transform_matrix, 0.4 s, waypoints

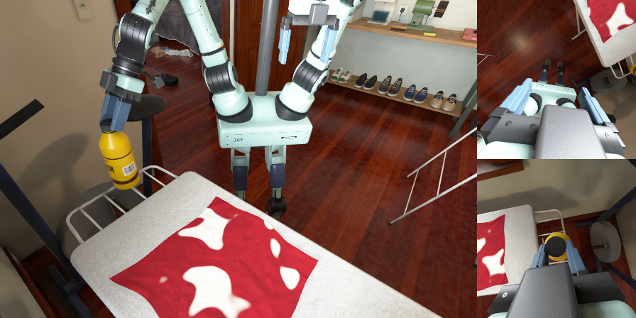R 316 -473 1070, 37 -39 -84, -71 -70 1, 37. L 298 1 1217, 0 0 -100, 0 -100 0, 94. Camera 900 -243 1400, -77 12 -62, 13 99 3
right matrix: 0.595 -0.711 0.375 0.316 -0.597 -0.703 -0.386 -0.473 0.538 0.006 -0.843 1.070; gripper: 0.037
left matrix: 1.000 -0.001 0.003 0.298 -0.001 -1.000 0.000 0.001 0.003 0.000 -1.000 1.217; gripper: 0.094

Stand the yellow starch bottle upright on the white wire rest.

right matrix: 0.598 -0.706 0.380 0.313 -0.594 -0.708 -0.381 -0.475 0.539 0.002 -0.843 1.066; gripper: 0.000
left matrix: 1.000 0.001 0.001 0.297 0.001 -1.000 0.000 0.001 0.001 0.000 -1.000 1.217
